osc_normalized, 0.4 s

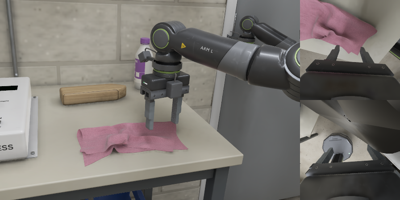R 325 -234 855, 0 0 -100, 0 -100 0, 110. L 389 464 883, 0 0 -100, -51 -86 0, 66. Camera 129 1100 1207, 40 -84 -37, -89 -44 6

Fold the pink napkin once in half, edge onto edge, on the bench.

[0.000, 0.000, 0.000, 0.000, 0.000, 0.000, -1.00, 0.091, 0.046, -0.006, -0.003, 0.002, -0.292, -0.36]
